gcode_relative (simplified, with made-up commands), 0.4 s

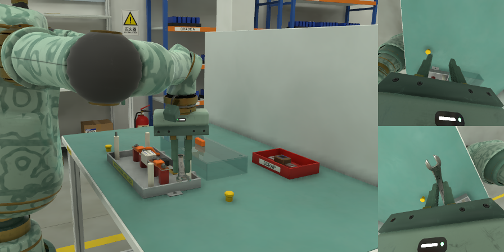R 352 -343 134, 2 0 -100, -91 41 -1, 13. L 407 323 171, 0 0 -100, 100 0 0, 42. Base. Camera 25 -1007 392, 45 87 -22, 89 -46 0

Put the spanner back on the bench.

T1 G91 G1 X-19.9 Y-73.0 Z-36.4 A0.2 B0.8 C18.4 S0.2
